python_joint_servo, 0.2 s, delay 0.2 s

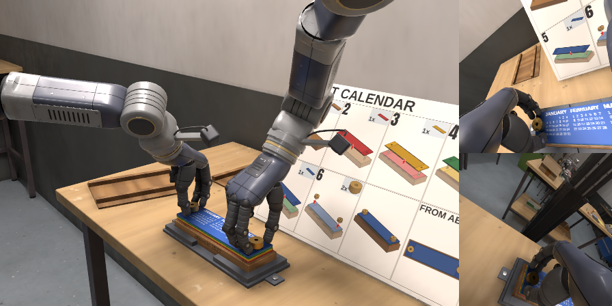R joints 7 66 -128 48 -54 74 37, 379 -90 56, 0 0 -100, -100 10 0, 31, tips 15 24 125, 24 69 125, 6 70 126, -10 40 66, -22 39 60. L joints -18 -7 -19 89 -37 -67 71, 380 86 56, 0 0 -100, -91 -42 0, 31, tips 15 -23 124, 24 -69 125, 6 -70 125, -10 -40 66, -22 -39 59. Torso joints 840. Base. Camera -85 -575 441, 61 72 -33, 76 -65 -1
right.servo_j([0.116, 1.160, -2.231, 0.833, -0.939, 1.285, 0.645])
right.gripper.move(0.031)
right.move_thumb(0.015, 0.024, 0.125)
right.move_index(0.024, 0.069, 0.125)
right.move_middle(0.006, 0.070, 0.126)
right.move_ring(-0.010, 0.040, 0.066)
right.move_little(-0.022, 0.039, 0.060)
left.servo_j([-0.314, -0.122, -0.331, 1.552, -0.651, -1.172, 1.248])
left.gripper.move(0.031)
left.move_thumb(0.015, -0.023, 0.124)
left.move_index(0.024, -0.069, 0.125)
left.move_middle(0.006, -0.070, 0.125)
left.move_ring(-0.010, -0.040, 0.066)
left.move_little(-0.022, -0.039, 0.059)
torso.move(0.840)
base.move(0.000, 0.000, 0.000)

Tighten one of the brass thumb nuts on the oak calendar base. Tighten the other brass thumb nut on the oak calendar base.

right.servo_j([0.089, 1.164, -2.237, 0.825, -0.956, 1.308, 0.601])
right.move_index(0.023, 0.069, 0.125)
right.move_middle(0.006, 0.069, 0.126)
right.move_little(-0.021, 0.039, 0.060)
left.servo_j([-0.319, -0.094, -0.353, 1.532, -0.662, -1.244, 1.342])
left.move_thumb(0.016, -0.024, 0.124)
left.move_index(0.024, -0.070, 0.125)
left.move_middle(0.006, -0.069, 0.125)
left.move_little(-0.021, -0.039, 0.059)
